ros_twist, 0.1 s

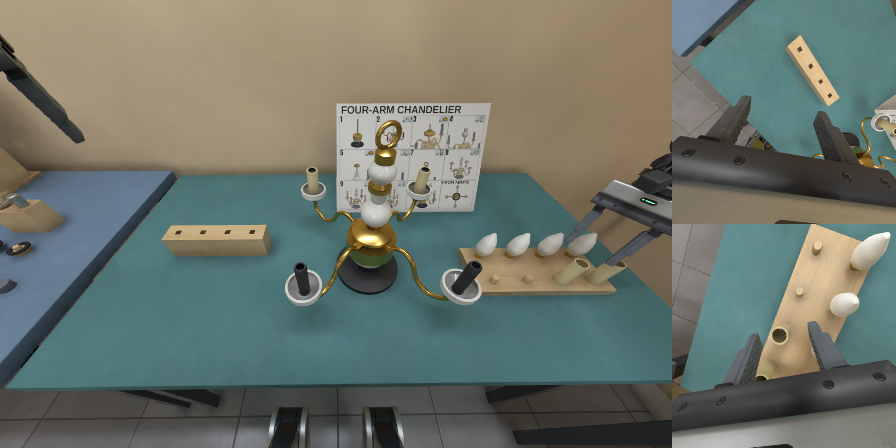R 393 -500 128, -23 31 -92, 82 57 -1, 56. L 365 353 357, 20 8 -98, 64 -77 7, 76. Base. Head 0 46. Camera 121 0 476, 70 0 -72, 0 -100 0

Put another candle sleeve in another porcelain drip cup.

right_twist: {linear: {x: -0.010, y: -0.011, z: -0.006}, angular: {x: 0.00, y: 0.00, z: 0.00}}
right_gripper: {position: 0.056}
left_twist: {linear: {x: 0.000, y: 0.000, z: 0.000}, angular: {x: 0.00, y: 0.00, z: 0.00}}
left_gripper: {position: 0.076}
cmd_vel: {linear: {x: 0.000, y: 0.000}, angular: {z: 0.00}}
head: {pan: 0.00, tilt: 0.00}
